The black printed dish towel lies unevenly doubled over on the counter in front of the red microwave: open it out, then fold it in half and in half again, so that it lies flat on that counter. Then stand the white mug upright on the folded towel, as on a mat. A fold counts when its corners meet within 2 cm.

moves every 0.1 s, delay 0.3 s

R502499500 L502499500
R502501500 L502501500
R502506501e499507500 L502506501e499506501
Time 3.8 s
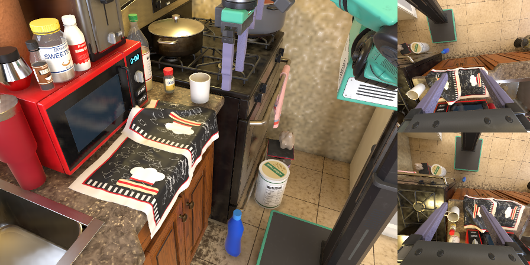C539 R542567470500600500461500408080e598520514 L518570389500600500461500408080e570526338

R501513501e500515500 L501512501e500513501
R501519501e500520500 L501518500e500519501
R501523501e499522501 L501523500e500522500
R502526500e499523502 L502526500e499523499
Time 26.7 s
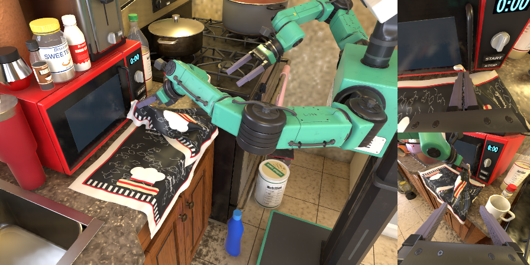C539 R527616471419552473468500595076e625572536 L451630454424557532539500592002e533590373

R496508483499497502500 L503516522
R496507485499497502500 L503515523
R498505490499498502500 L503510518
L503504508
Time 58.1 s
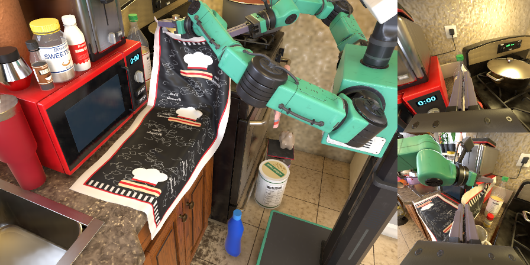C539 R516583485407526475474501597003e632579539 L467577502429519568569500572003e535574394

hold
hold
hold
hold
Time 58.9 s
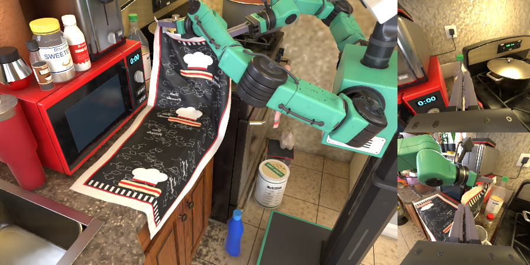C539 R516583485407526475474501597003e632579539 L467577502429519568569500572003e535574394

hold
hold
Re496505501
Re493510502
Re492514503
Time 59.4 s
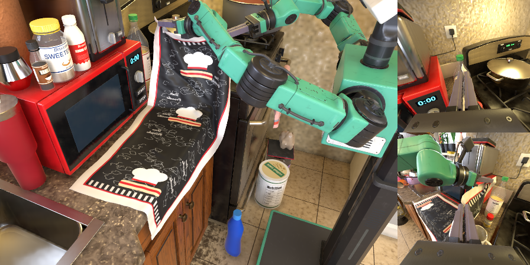C539 R516583485407526475474501597003e632579539 L467577502429519568569500572003e535574394

Re492516503 L501500499
Re492515502
Re493514502
R501499498e491514501
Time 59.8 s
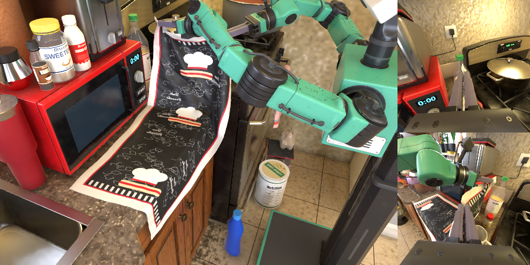C539 R516582485407526475474501597003e630582540 L467577502429519568569500572003e535574394

Re491516501
Re490516500
Re491516500
Re489517500
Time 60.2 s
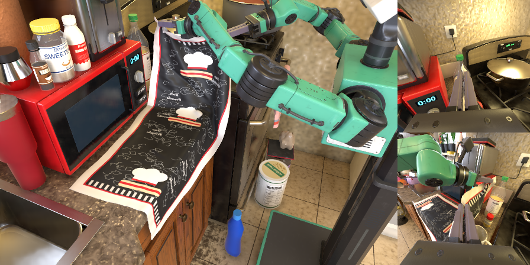C539 R516583485407526475474501597003e627589540 L467577503429519568569500572003e535574394

R500498496e486518498 L500497496e501498499
R495492482501499501500e475508495 L497489481500498500500
R489486467e462497491 L493482465500496499500
R487487458501498501500 L490483456500495499500
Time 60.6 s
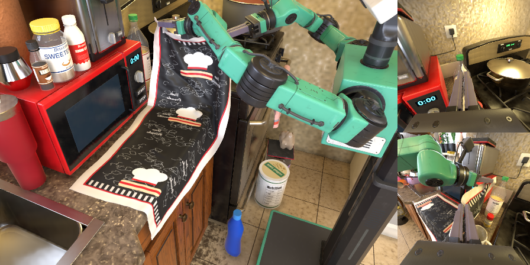C539 R516583485407526475474501597003e624596541 L467577503429519568569500572003e535574394

R486491456500497501500 L488487454500495500500
R486495458500497501500 L487492456500495500500
R487499460500496501500 L486496457499494500500
R486505459500495500500 L484503456499494499500
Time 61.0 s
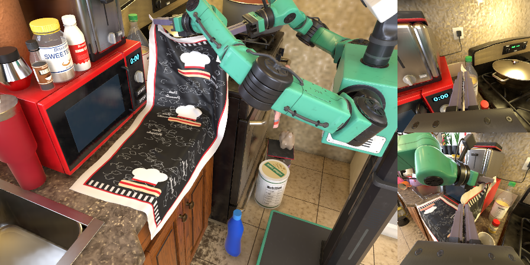C539 R511578471407525473471500596003e606596535 L464571488426519564565499576003e536571382

R485513457500495500500 L482510455499494498500
R484523456500494500500 L481520453498494497500
R484531456500493500500 L481526452497495497500
R485535457500493500500 L482529454497495496500e506511478
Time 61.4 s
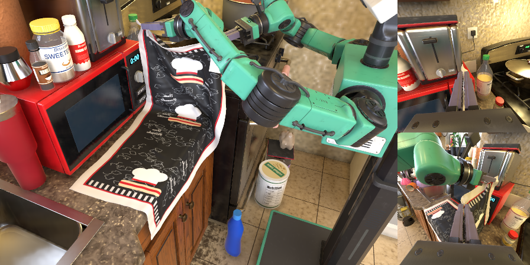C539 R505579456409525468466499594003e595595529 L457570471421520558559500580003e537573373

R486536460500494499500e482514477 L484529457498495496500
R488533464500495499500e485511479 L485528461498495496500
R489531467500495500500e487511479 L486528464498495496500
R490532469500495500500 L486529466497495496500
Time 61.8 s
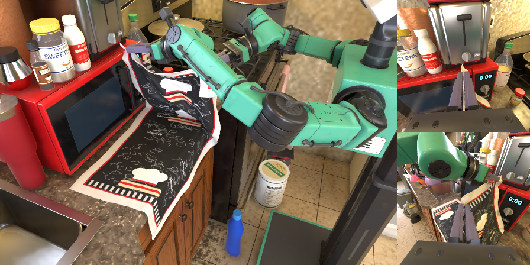C539 R496593434413526458457499590003e583601517 L447582449418526550552500585003e539579360

R490532471500496499500 L486530467497496496500
R491531473501496499500 L487530469498496496500
R491530473501496499500 L487530471498496495500
R492529474500497499500 L488529473498496496500
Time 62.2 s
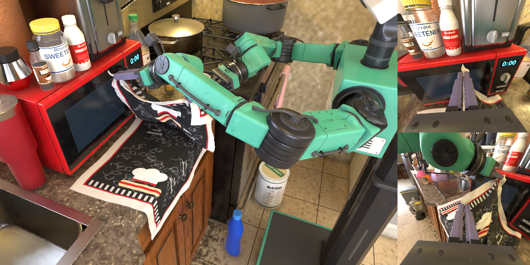C539 R491605421416527453451500587003e578605510 L441594434416532544546500589003e541583356

R492528476500498500500 L489527474498496496500
R492526476500498500500 L491525476498496496500
R492524476500497500500 L492524478498497497500
R493523478500497499500 L492524478498497497500
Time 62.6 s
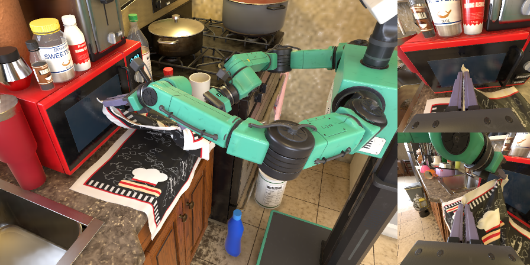C539 R486618409419529449447500585003e574610499 L435607421416539538541500591003e541587353

R493522479 L492523479499497497500
R493520479501499500500 L493521481499498497500
R493520479501498500500 L494520482499498497500
R493519480500498500500 L494519484499498497500
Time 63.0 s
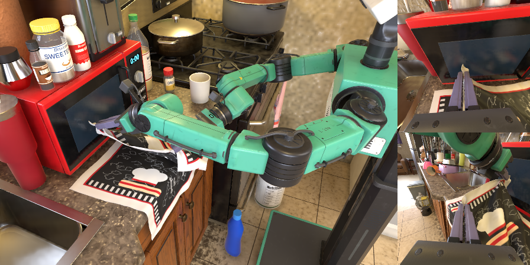C539 R481631397421531446444500583003e572613486 L429620410417545532536500593003e541592353

R494517484 L495518486499498498500
R497509492 L498510492499499499500
R500502499 L501502498
hold
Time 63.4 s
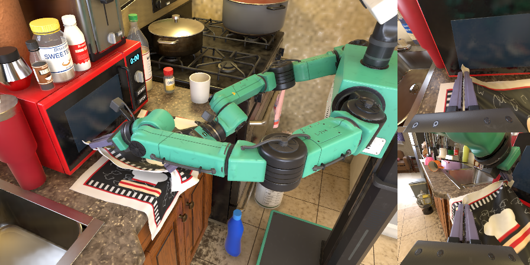C539 R478638388423531445442500581003e572613476 L426628403418549530534499594003e540595353

hold
hold
hold
hold
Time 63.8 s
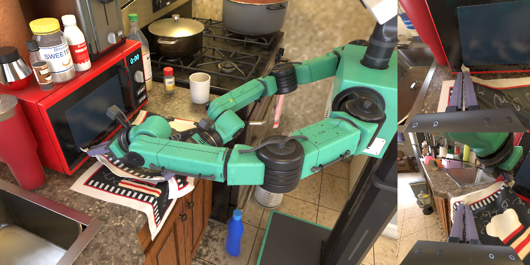C539 R476641386423531445442500581003e572613472 L425631400418550529533500594003e540596354

R503499501 L502498502
hold
hold
R503498501
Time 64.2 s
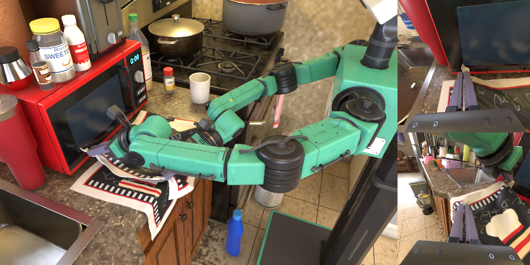C539 R476641386423531445442500581003e572613472 L425631400418550529533500594003e540596354

hold
hold
hold
hold
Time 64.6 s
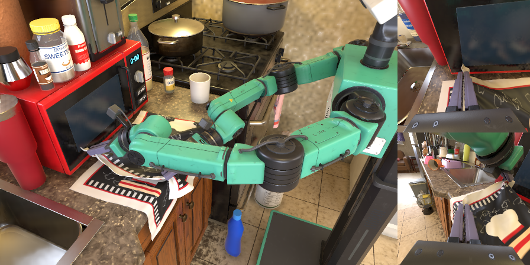C539 R477641386423531445442500581003e572613472 L425631401418550529533500594003e540596354

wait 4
R504498500500499500537 L503498501
R505497500 L504498501500499500500
hold
R505498502
R512497506e499501513
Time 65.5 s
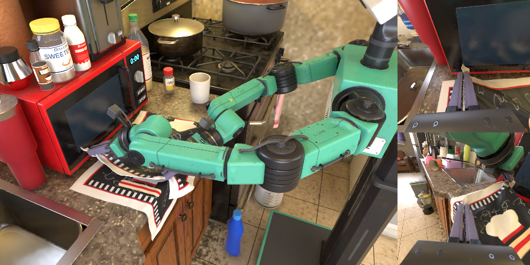C539 R477641386423531444441500581006e572613472 L425631401418550528533500594003e540596354

R520493512
R526489521
R528486527 L502498501
R522486530500501499500 L501500499
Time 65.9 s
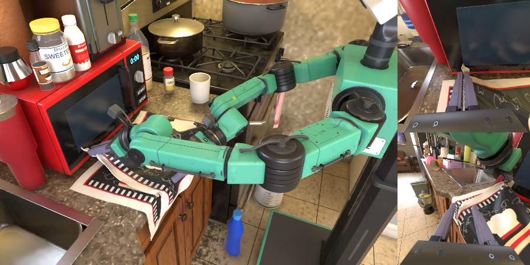C539 R480640387423531444441500581040e572613476 L425631401418550528532500595003e540595354

R514486530501503499500 L499504496
R509487531502505498500 L497508493499499499500
R507487532502507497500 L496510491499499498500
R506488534502509496500e504492519 L496509490500499498500
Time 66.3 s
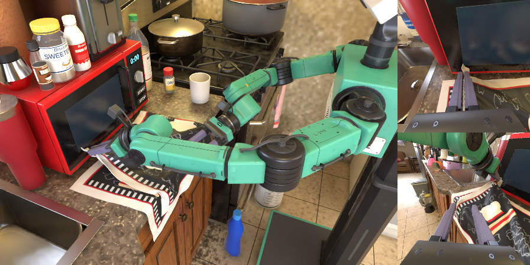C539 R490634399422531445442500582040e574617492 L425632400418550528532500595003e540596354

R504490535502509497500 L496509491500499499500
R501493537502509497500 L497508492499499499500
R496496540502510496505 L499507493
R490497543502511496500 L499507493500498500500
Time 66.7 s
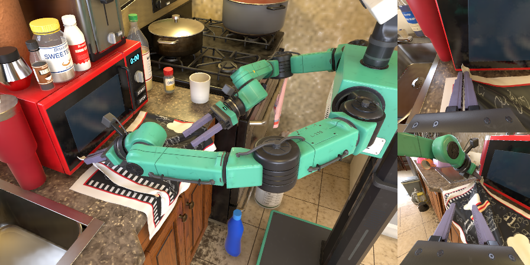C539 R492629413418536455452500588040e577615502 L423636396419553527531499595003e539598355

R486497544501511497508 L499506493500498500500
R482498545501511497500 L499505494
R480498545501511496500 L499505495500499500500
R478498541501511496500 L499505496500498500500
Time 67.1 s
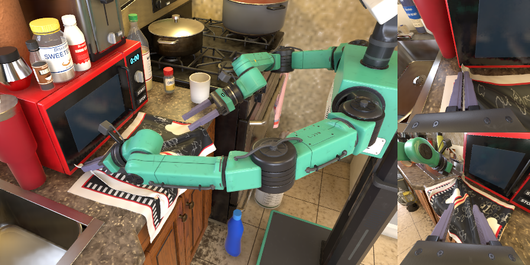C539 R489628430415541468465500594048e580613509 L421640393419554525529500596003e539600357

R478498537501510497500 L500505496
R478501533501509498500 L501505496499499499500
R478504530501509498503 L501505496
R478507527500508498500 L500504497500499500500
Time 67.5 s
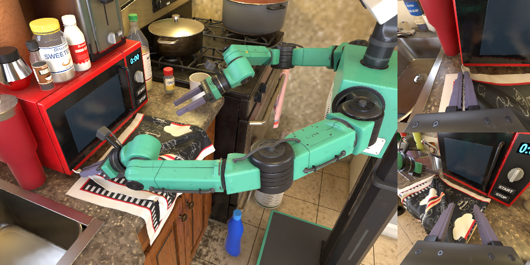C539 R479627450413547484482500598048e581610512 L420643390419554523527500596003e538602358

R478510526500507498500 L501503497500499500500
R476513524501507498500 L501503498500499499500
R477513520500506499500 L502503499
R487508512 L502502500
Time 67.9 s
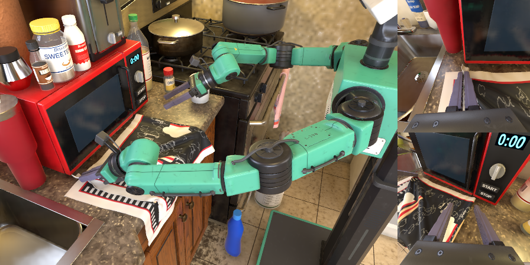C539 R470630461414550493493500600051e579609510 L419646389420555522526500596003e538603358

R497502504500501500500 L502499500
R502499501
hold
hold
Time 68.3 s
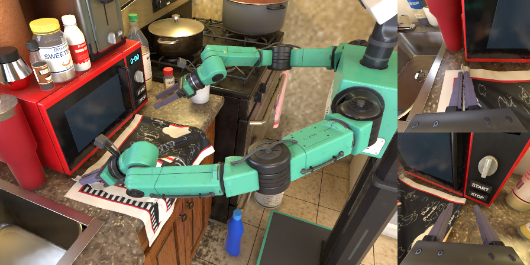C539 R461635468415552499499500600051e576609505 L419648388420556522526499597003e538604359

hold
R501499500
R500499500
R501499500
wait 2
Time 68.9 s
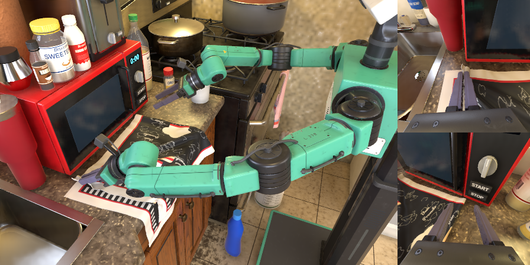C539 R462635468415552500500500600051e576609504 L419647388420556522526499597003e538604359

hold
L503484504500500502500
L504470507500500504500
L506464508500500504500
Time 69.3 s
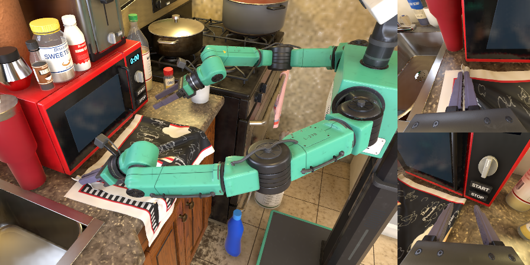C539 R461635468415552500500500600051e576609504 L419647388420556522526499597003e538604359

L506464507501500504500
Re499499498 L504463506501500505500e503484495
L503463507501500506500
L503467505501500506500
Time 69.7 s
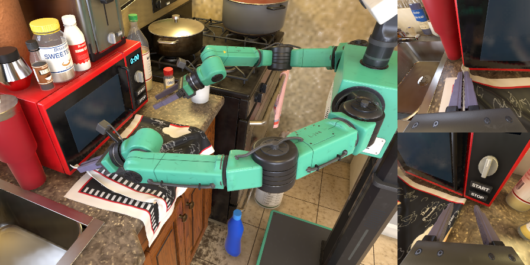C539 R461635468414552500500500600051e576609504 L420635391417551522526500597003e539599356

L503473503501500505500
L502481499501500504500
L500489495
L497494491
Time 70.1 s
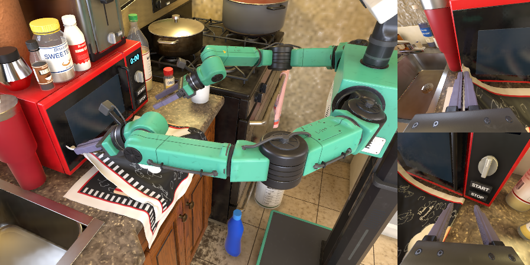C539 R461635468415552500500500600051e576609504 L421621393413544523526501597003e541593353

L496496488500500501500
L498497492
hold
L502498500
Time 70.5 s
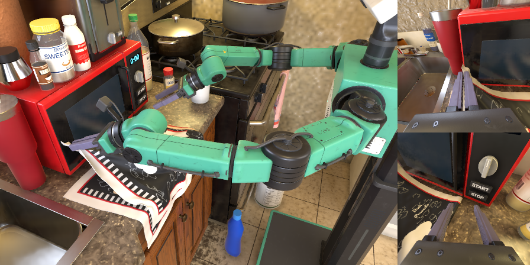C539 R461635468415552500500500600051e576609504 L419617389412541523526501597003e541593352

hold
L502498501
hold
hold
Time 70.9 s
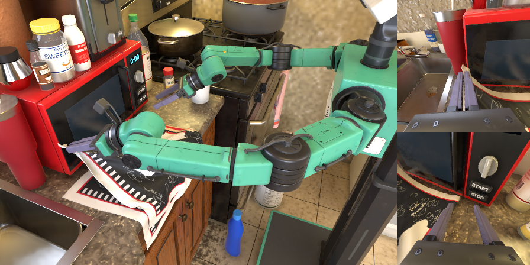C539 R461635468415552500500500600051e576609504 L419617388412541523526501597003e541593352

hold
L500516493500500497500
L498533486500499494500
L498539486499498493500
L499536490498498494500
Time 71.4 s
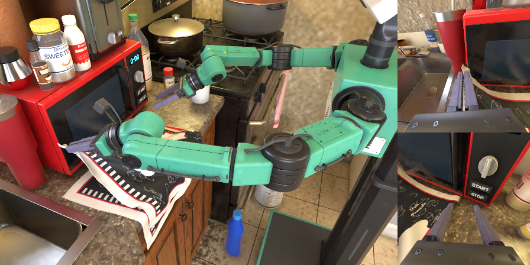C539 R461635468415552500500500600051e576609504 L419617388412541523526501597003e541593352

L501533494498499495500
L502530496499499495500
L503528497499499496500
L503524498499499497500
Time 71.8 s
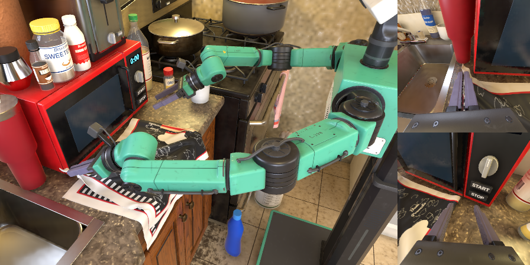C539 R461635468415552500500500600051e576609504 L417634382416551520524500597003e539599355

L502514499
L502504500500500499500
hold
hold
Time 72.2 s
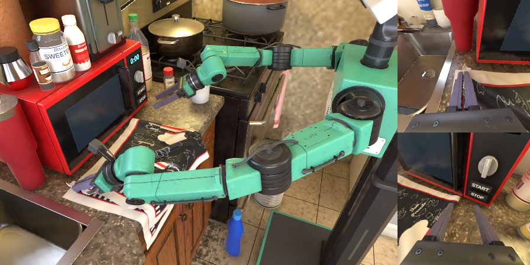C539 R461635468415552500500500600051e576609504 L417647380419555519523500597003e538604359

hold
hold
L502497501
hold
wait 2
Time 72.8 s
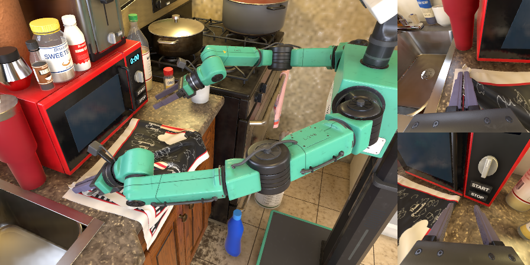C539 R461635468415552500500500600051e576609504 L418647380419556519523499597003e538605359

hold
R494507493500498503500 L503501500
R486516486500496506500 L503504500499499500500
R485517484500496506500 L502504500
R487514487500496505500 L501502500500500501504
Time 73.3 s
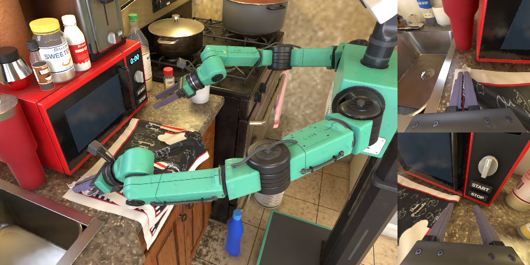C539 R461635468414551499499500600051e576609504 L418647380419556519523499597003e538604359

R489511491
R491509494499498503497 L503499499500500500513
R492507496 L502498497
R494506497500499502495 L501498495500500500517
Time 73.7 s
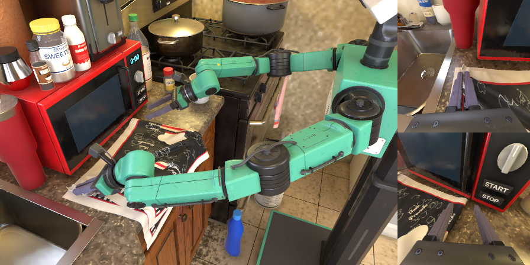C539 R454643462411545494493500600051e574612497 L417649380419556518522500598004e538605359

R495504498 L501499494
R497503499500500502500 L501499493
R499500500 L501498496
hold
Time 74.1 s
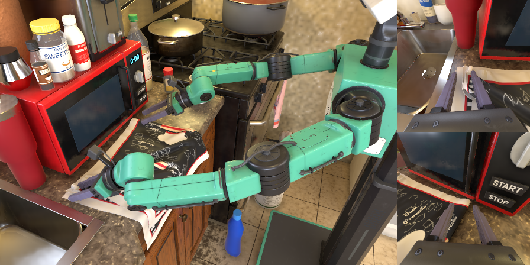C539 R450646460410543492492500600046e572612490 L417649378419556519522500598034e538606360

hold
hold
L503498501
hold
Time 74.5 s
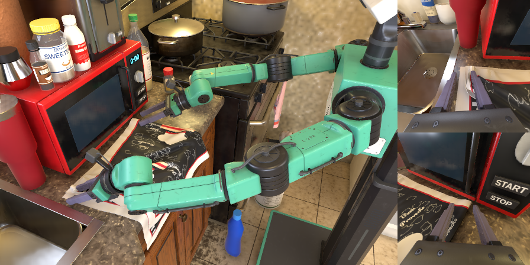C539 R448647460409542493492500600046e572611486 L417649376419556518522500598034e538607360

R505498501
hold
hold
hold
hold
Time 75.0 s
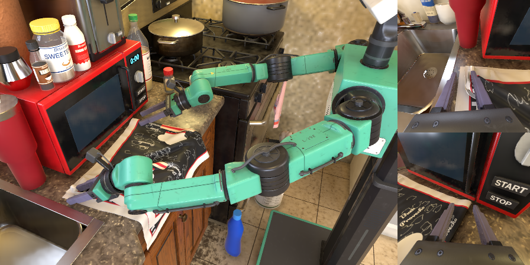C539 R449647460409542493492500600046e572611487 L417649376419556519522500598034e538606360

R503501500499500499500 L502499501501500500500
R503504500498499499500 L502499501502500500500
R502506500497499500500 L502500501502500499500
R502505500497500500500 L502500501502500499500
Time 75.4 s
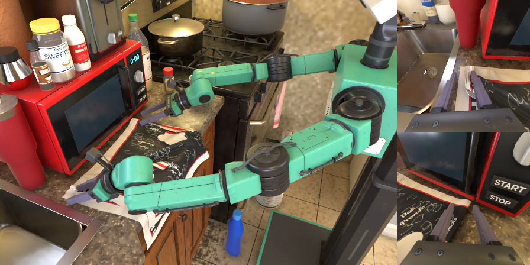C539 R449647460409542493492500600046e572611487 L417649376419556519522500598034e538606360

R503502500 L502499501502500500500
hold
hold
R503500501 L502499500
